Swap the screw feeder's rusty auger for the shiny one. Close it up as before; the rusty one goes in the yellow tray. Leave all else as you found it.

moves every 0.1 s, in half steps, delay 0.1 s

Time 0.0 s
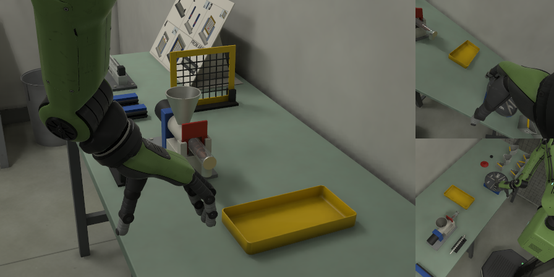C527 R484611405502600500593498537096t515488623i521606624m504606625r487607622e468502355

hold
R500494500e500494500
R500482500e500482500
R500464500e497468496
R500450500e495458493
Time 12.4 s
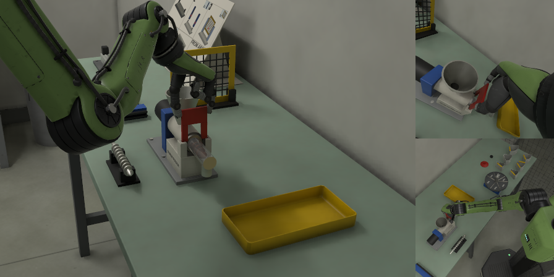C527 R492614510502600497592500538035t515512624i515580625m506545563r490543556e455586430

R491494522500492502500
R493496519498492502500
R494500515498492500500
R496502511498492500500
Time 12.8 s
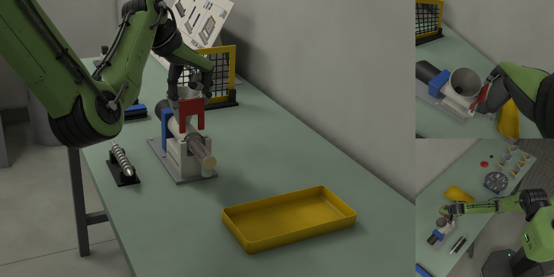C527 R490612514501600496590501543035t515512624i515580625m506545563r490543556e454586435

R497502507498492498500
R497500505498494498500
R498502502498496500500
R499502504
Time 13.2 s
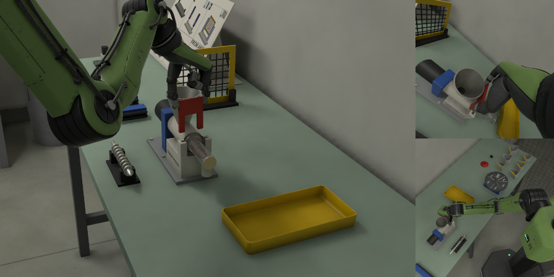C527 R490612516502600494588501548035t515512624i515580625m506545563r490543556e453587436

R498504502500498500500
R498504500500498500500
R500504500
R500504500500498500500
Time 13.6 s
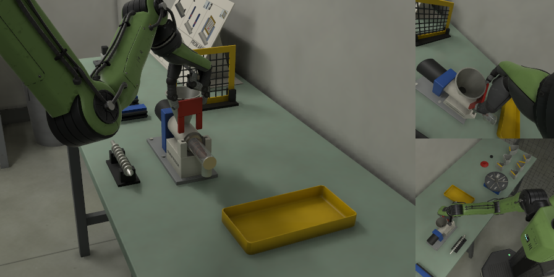C527 R489613516502600494587501549035t515512624i515580625m506545563r490543556e453587437

R500504500
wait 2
Rt501509499i501491499
Rt500503500i500497500
Rt500499500i500501500
Rt500498500i500502500
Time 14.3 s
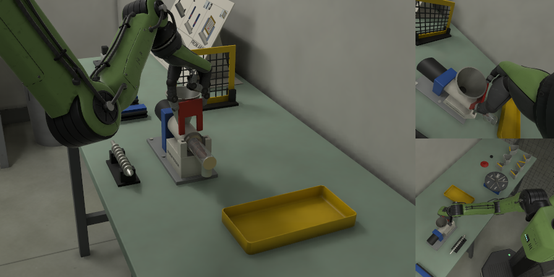C527 R490613516502600494587501550037t515511624i515581626m506545563r490543556e453587436

Rt500497500i500503500
Rt500496500i500504500
Rt500493500i500508500m500499505r500498504
Ri500506500m500498507r500499505
Rm500498508r500499505
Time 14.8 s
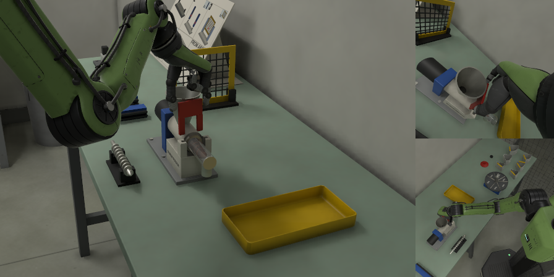C527 R490614516502600494587501550045t515506625i515588626m506544565r490542558e453587436

Rm500500506r500499506
R502500498m500501504
R509498482499502496500m500501503r500499504
R517500467499504494500
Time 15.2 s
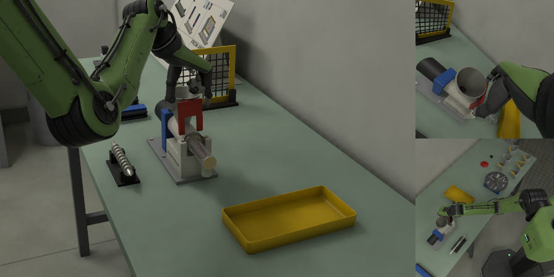C527 R490614516503600494587501550049t515503624i515590626m506543573r490541564e453587436

R520510459501508494500
R516522457505510495500r500500501
R512534458508512499500
R510542462510514500500
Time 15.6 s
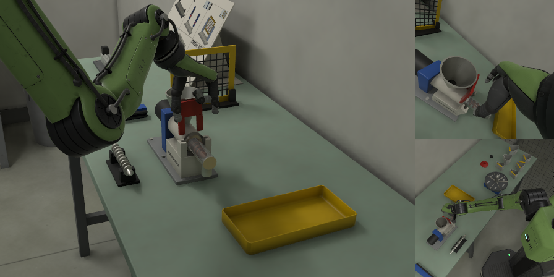C527 R494617507506600496590496544049t515503624i515590626m506543574r490540566e456586427

R508538471510512502500
R505526479508508501500
hold
R499502496500502500500
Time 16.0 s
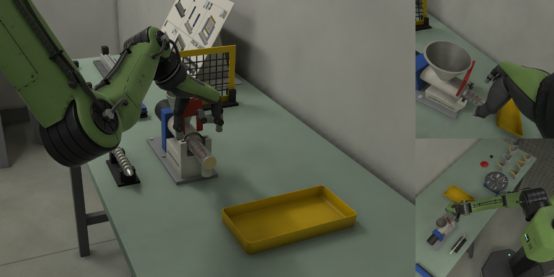C527 R495624502505600502593494537049t515503624i515590626m506543574r490541566e456584418

hold
R500500502500500500500
hold
hold
Rt500499500i501503500m500500504
